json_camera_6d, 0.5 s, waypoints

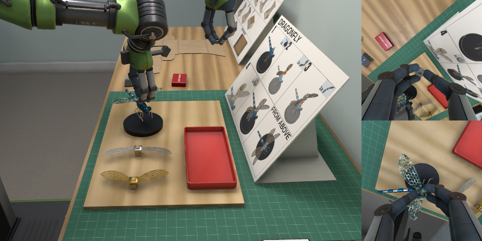R -105 -67 903, -1 84 55, 53 46 -71, 14, tips 0 -16 144, 12 15 146, -12 16 146. L 108 -235 973, 0 84 55, 75 36 -55, 5, tips 0 11 144, 12 -13 146, -12 -9 145. Base. Camera 544, 0 -84 -54
{"right": {"position": [-0.105, -0.067, 0.903], "rotation": [0.847, -0.285, 0.448, 0.531, 0.465, -0.709], "gripper": 0.014, "thumb": [0.000, -0.016, 0.144], "index": [0.012, 0.015, 0.146], "middle": [-0.012, 0.016, 0.146]}, "left": {"position": [0.108, -0.235, 0.973], "rotation": [0.657, -0.413, 0.630, 0.754, 0.358, -0.552], "gripper": 0.005, "thumb": [0.000, 0.011, 0.144], "index": [0.012, -0.013, 0.146], "middle": [-0.012, -0.009, 0.145]}, "base": [0.000, 0.000, 0.000]}

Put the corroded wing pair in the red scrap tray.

{"right": {"position": [-0.106, -0.076, 0.897], "rotation": [0.848, -0.285, 0.448, 0.531, 0.465, -0.709], "gripper": 0.000, "thumb": [0.000, -0.010, 0.142], "index": [0.012, 0.007, 0.143], "middle": [-0.012, 0.011, 0.145]}, "left": {"position": [0.108, -0.235, 0.973], "rotation": [0.657, -0.413, 0.630, 0.754, 0.358, -0.552], "gripper": 0.000, "thumb": [0.000, -0.005, 0.137], "index": [0.012, 0.004, 0.138], "middle": [-0.012, 0.001, 0.141]}, "base": [0.000, 0.000, 0.000]}
